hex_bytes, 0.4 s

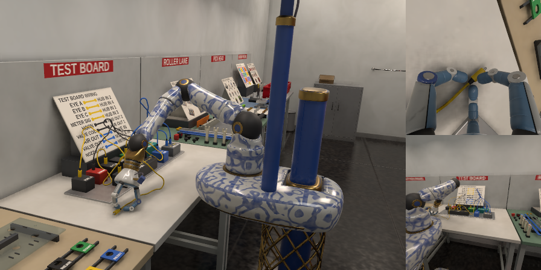R -271 588 1165, -18 85 -50, -96 -26 -10, 19, tips 0 -20 131, 14 8 130, -14 8 130. Base. Camera 597, 1 25 97, 100 -5 0

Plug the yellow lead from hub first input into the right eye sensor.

7DA7F8869800800800D438007FE81381480A81B7DF81A81D800800800
